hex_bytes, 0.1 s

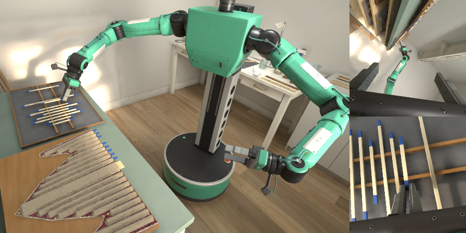R -537 581 932, -40 87 -30, -60 0 80, 7. L 230 501 514, -93 8 36, -27 -82 -50, 110. Base. Camera 628, 5 57 82, 100 -8 0

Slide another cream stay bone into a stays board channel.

7FC72F76D8058007F3FFF800800800800800800000800800800
